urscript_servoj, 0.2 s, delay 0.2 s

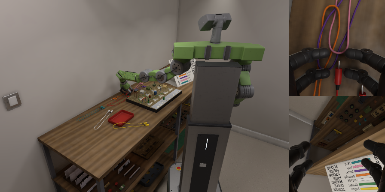R joints -11 -40 67 95 34 -107 -55, 496 -121 124, 56 10 -82, -17 99 0, 90, tips 18 -53 147, 18 53 147, -18 53 146, -18 -53 147. L joints 56 51 13 20 51 -95 37, 503 660 6, 37 -14 -92, -37 -93 -1, 22, tips 18 19 131, 18 -19 130, -18 -18 129, -18 19 130. Torso joints 729. Base. Camera -1278 327 921, 88 8 -47, 9 -100 0
servoj([-0.1851, -0.6925, 1.1754, 1.6659, 0.5863, -1.8650, -0.9651]) # right
rq_move(73) # right
set_thumb([0.018, -0.053, 0.147]) # right
set_index([0.018, 0.053, 0.147]) # right
set_middle([-0.018, 0.053, 0.146]) # right
set_ring([-0.018, -0.053, 0.147]) # right
servoj([0.9840, 0.8881, 0.2283, 0.3454, 0.8985, -1.6537, 0.6394]) # left
rq_move(210) # left
set_thumb([0.018, 0.019, 0.131]) # left
set_index([0.018, -0.019, 0.130]) # left
set_middle([-0.018, -0.018, 0.129]) # left
set_ring([-0.018, 0.019, 0.130]) # left
set_torso([0.729])
set_base([0.000, 0.000, 0.0000])

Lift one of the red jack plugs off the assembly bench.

servoj([-0.1889, -0.6890, 1.1764, 1.6619, 0.5843, -1.8670, -0.9615]) # right
set_thumb([0.018, -0.053, 0.146]) # right
servoj([0.9840, 0.8929, 0.2163, 0.3419, 0.8948, -1.6461, 0.6343]) # left
rq_move(213) # left
set_thumb([0.018, 0.017, 0.131]) # left
set_index([0.018, -0.017, 0.130]) # left
set_middle([-0.018, -0.018, 0.131]) # left
set_ring([-0.018, 0.017, 0.131]) # left
set_base([0.000, 0.000, 0.0004])
